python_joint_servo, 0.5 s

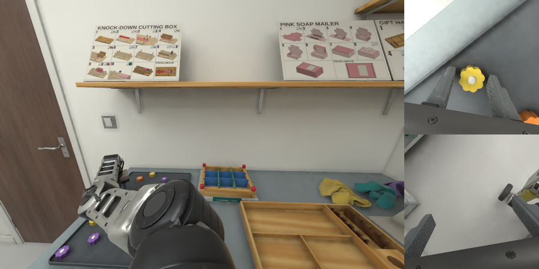R joints 145 54 -122 120 -52 115 -169, 272 -289 326, -32 -34 -88, -73 68 0, 110. L joints -59 36 102 39 -133 74 11, -271 733 24, -12 23 -97, 89 46 0, 45. Torso joints 467. Base. Head 80 18. Camera 56 92 524, 17 94 -31, 98 -17 0
right.servo_j([2.527, 0.934, -2.137, 2.100, -0.900, 2.015, -2.944])
right.gripper.move(0.110)
left.servo_j([-1.025, 0.636, 1.780, 0.679, -2.313, 1.289, 0.191])
left.gripper.move(0.045)
torso.move(0.467)
base.move(0.000, 0.000, 0.000)
head.move(1.395, 0.312)

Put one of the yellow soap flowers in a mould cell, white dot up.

left.servo_j([-1.024, 0.633, 1.778, 0.682, -2.312, 1.287, 0.185])
left.gripper.move(0.037)
head.move(1.394, 0.312)
